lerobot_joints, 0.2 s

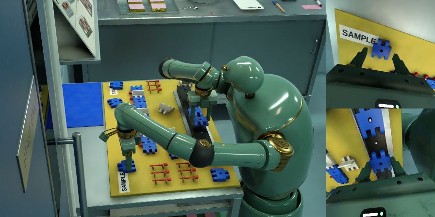R joints 122 15 -61 124 -117 141 152, 361 -46 91, 0 1 -100, -100 1 0, 54. L joints 127 17 -91 58 -123 125 2, 678 136 53, 0 0 -100, 7 -100 0, 72. Torso joints 108. Base. Camera 766 1327 1083, -15 -82 -56, -99 15 4
{"right_j1.pos": 122.2, "right_j2.pos": 15.1, "right_j3.pos": -60.9, "right_j4.pos": 123.9, "right_j5.pos": -117.4, "right_j6.pos": 140.5, "right_j7.pos": 152.0, "right_grip.pos": 49, "left_j1.pos": 127.5, "left_j2.pos": 16.8, "left_j3.pos": -91.2, "left_j4.pos": 58.1, "left_j5.pos": -123.0, "left_j6.pos": 125.5, "left_j7.pos": 2.0, "left_grip.pos": 65, "t1.pos": 107.6, "forward.pos": 0.0, "left.pos": 0.0, "turn_left.pos": 0.0}

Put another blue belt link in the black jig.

{"right_j1.pos": 121.6, "right_j2.pos": 15.1, "right_j3.pos": -61.1, "right_j4.pos": 124.5, "right_j5.pos": -117.8, "right_j6.pos": 140.2, "right_j7.pos": 152.5, "right_grip.pos": 39, "left_j1.pos": 126.9, "left_j2.pos": 16.4, "left_j3.pos": -91.1, "left_j4.pos": 57.8, "left_j5.pos": -123.1, "left_j6.pos": 124.9, "left_j7.pos": 2.3, "left_grip.pos": 65, "t1.pos": 107.6, "forward.pos": 0.0, "left.pos": 0.0, "turn_left.pos": 0.0}
